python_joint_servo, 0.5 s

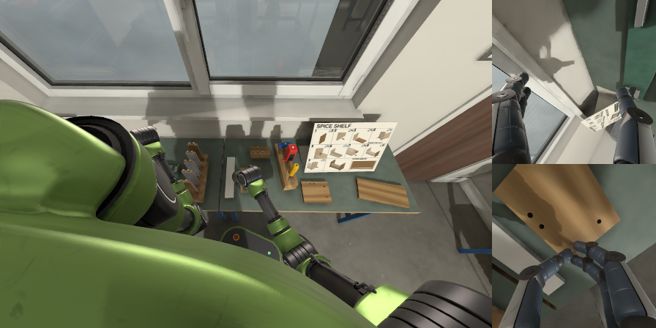R joints -52 7 88 12 -64 148, 377 156 48, 7 -14 -99, -18 -98 12, 0, tips 0 -10 145, 12 7 146, -12 1 145. L joints 55 -1 121 -27 -95 -46, 329 659 238, 49 63 -61, -84 13 -53, 126, tips 0 75 145, 12 -74 147, -12 -74 147. Torso joints 646. Base. Camera 91 28 893, 43 19 -88, 40 -92 0
right.servo_j([-0.903, 0.128, 1.542, 0.209, -1.123, 2.577])
right.gripper.move(0.000)
right.move_thumb(0.000, -0.010, 0.145)
right.move_index(0.012, 0.007, 0.146)
right.move_middle(-0.012, 0.001, 0.145)
left.servo_j([0.966, -0.010, 2.107, -0.479, -1.653, -0.804])
left.gripper.move(0.126)
left.move_thumb(0.000, 0.075, 0.145)
left.move_index(0.012, -0.074, 0.147)
left.move_middle(-0.012, -0.074, 0.147)
torso.move(0.646)
base.move(0.000, 0.000, 0.000)

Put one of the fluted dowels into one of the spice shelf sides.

right.servo_j([-0.908, 0.130, 1.523, 0.198, -1.108, 2.579])
right.move_thumb(0.000, -0.006, 0.143)
right.move_index(0.012, 0.001, 0.144)
right.move_middle(-0.012, 0.000, 0.144)
